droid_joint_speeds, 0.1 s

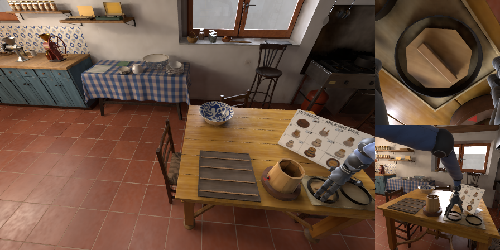R joints 74 48 -104 60 -62 3 -46, 841 -590 846, 0 1 -100, -86 50 0, 152, tips 0 -98 173, 15 95 175, -15 96 175. Torso joints 915. Base. Camera 137 20 1738, 70 27 -66, 35 -94 -1

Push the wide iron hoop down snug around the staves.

[-0.05, -0.03, 0.00, -0.06, 0.05, 0.01, -0.02, 0.00, 0.000, 0.000, 0.000, 0.000, -0.020, -0.003, 0.000, -0.009, -0.001, 0.000, 0.000, 0.000, 0.00]
